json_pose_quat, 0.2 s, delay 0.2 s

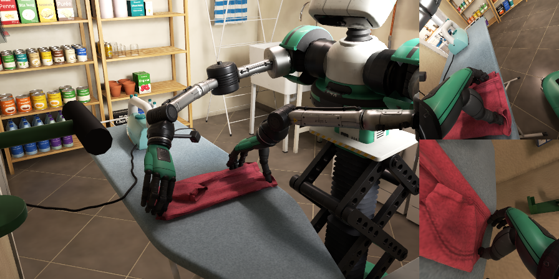R 694 -8 896, 42 0 -91, 10 99 4, 62, tips 15 8 124, 21 85 126, 4 85 125, -12 86 121, -27 85 110. L 394 -13 895, -1 -2 -100, -18 98 -2, 96, tips 16 9 122, 21 -104 124, 4 -105 125, -13 -106 122, -28 -102 103. Base. Camera 963 750 1388, -45 -80 -38, -87 50 -2
{"right": {"position": [0.694, -0.008, 0.896], "rotation": [0.214, 0.053, 0.975, 0.010], "gripper": 0.062, "thumb": [0.015, 0.008, 0.124], "index": [0.021, 0.085, 0.126], "middle": [0.004, 0.085, 0.125], "ring": [-0.012, 0.086, 0.121], "little": [-0.027, 0.085, 0.110]}, "left": {"position": [0.394, -0.013, 0.895], "rotation": [0.007, 0.092, -0.996, 0.010], "gripper": 0.096, "thumb": [0.016, 0.009, 0.122], "index": [0.021, -0.104, 0.124], "middle": [0.004, -0.105, 0.125], "ring": [-0.013, -0.106, 0.122], "little": [-0.028, -0.102, 0.103]}, "base": [0.000, 0.000, 0.000]}

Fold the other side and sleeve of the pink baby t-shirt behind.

{"right": {"position": [0.699, -0.009, 0.892], "rotation": [0.212, 0.054, 0.976, 0.012], "gripper": 0.063, "thumb": [0.017, 0.007, 0.125], "index": [0.022, 0.086, 0.125], "little": [-0.028, 0.089, 0.109]}, "left": {"position": [0.394, -0.013, 0.892], "rotation": [0.009, 0.092, -0.996, 0.009], "gripper": 0.095, "thumb": [0.015, 0.007, 0.122], "middle": [0.004, -0.104, 0.125], "little": [-0.028, -0.104, 0.102]}}
